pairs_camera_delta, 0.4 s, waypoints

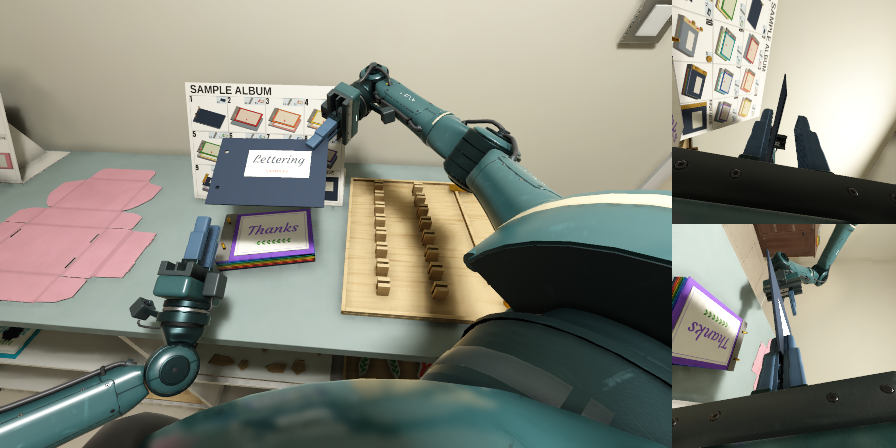R -43 -152 524, -61 73 -31, -2 -41 -91, 2. L -216 7 456, 5 -91 41, -2 -41 -91, 26. Base. Head -36 44. Camera 487, 0 -72 -70

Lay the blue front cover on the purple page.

R: position x=+0 y=+0 z=+0 rotation rx=+0.0 ry=-0.1 rz=+0.1 grip=-2 | L: position x=+0 y=-9 z=+5 rotation rx=-0.1 ry=+0.0 rz=+0.0 grip=-6 | base forward=+0 left=+0 turn_left=+0.0
